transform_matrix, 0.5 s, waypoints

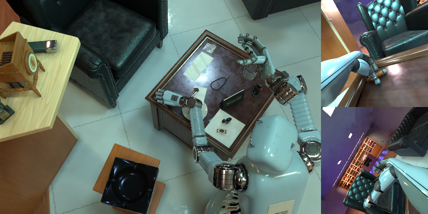R 586 28 671, 39 91 11, 92 -38 -9, 108, tips 16 23 126, 25 155 127, 7 155 127, -11 156 122, -28 156 103. L 780 307 19, 31 2 -95, -51 -84 -18, 37, tips 16 -63 127, 25 -116 127, 6 -118 127, -11 -115 122, -28 -118 106. Camera -68 463 1682, 43 -6 -90, -21 -98 -4
right matrix: 0.042 0.920 0.390 0.586 -0.134 -0.382 0.914 0.028 0.990 -0.091 0.107 0.671; gripper: 0.108; thumb: 0.016 0.023 0.126; index: 0.025 0.155 0.127; middle: 0.007 0.155 0.127; ring: -0.011 0.156 0.122; little: -0.028 0.156 0.103
left matrix: 0.805 -0.506 0.311 0.780 -0.537 -0.843 0.020 0.307 0.252 -0.184 -0.950 0.019; gripper: 0.037; thumb: 0.016 -0.063 0.127; index: 0.025 -0.116 0.127; middle: 0.006 -0.118 0.127; ring: -0.011 -0.115 0.122; little: -0.028 -0.118 0.106

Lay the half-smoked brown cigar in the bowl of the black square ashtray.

right matrix: 0.041 0.920 0.390 0.586 -0.134 -0.382 0.915 0.028 0.990 -0.090 0.107 0.671
left matrix: 0.804 -0.506 0.311 0.779 -0.538 -0.843 0.020 0.307 0.252 -0.184 -0.950 0.018; gripper: 0.024; thumb: 0.016 -0.069 0.128; index: 0.025 -0.109 0.127; middle: 0.007 -0.110 0.127; ring: -0.011 -0.110 0.122; little: -0.028 -0.112 0.106
